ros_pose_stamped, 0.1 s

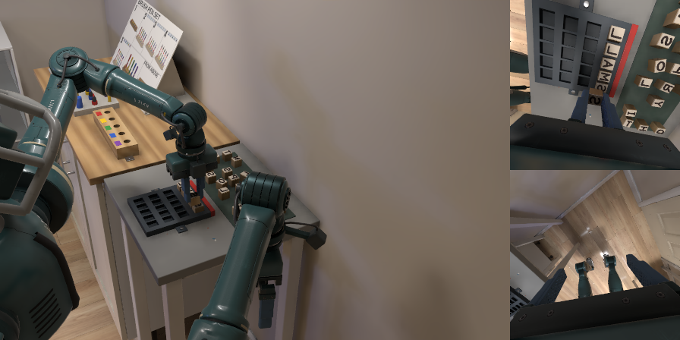R 478 -65 169, 0 0 -100, 0 -100 0, 110. L 385 356 69, 1 0 -100, 94 35 1, 23. Base. Camera 359 -667 837, 14 82 -56, 99 -14 3
right_pose: {position: {x: 0.4779, y: -0.0645, z: 0.1690}, orientation: {x: -1.000, y: 0.000, z: 0.000, w: 0.000}}
right_gripper: {position: 0.1100}
left_pose: {position: {x: 0.3845, y: 0.3557, z: 0.0687}, orientation: {x: 0.569, y: 0.822, z: 0.002, w: 0.005}}
left_gripper: {position: 0.0229}
base: {forward: 0.0000, left: 0.0000, turn_left: 0.000}

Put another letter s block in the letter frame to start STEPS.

right_pose: {position: {x: 0.4780, y: -0.0645, z: 0.1689}, orientation: {x: -1.000, y: 0.000, z: 0.000, w: 0.000}}
left_pose: {position: {x: 0.3604, y: 0.3528, z: 0.0631}, orientation: {x: 0.566, y: 0.825, z: 0.003, w: 0.001}}
left_gripper: {position: 0.0139}
base: {forward: -0.0001, left: 0.0000, turn_left: 0.000}
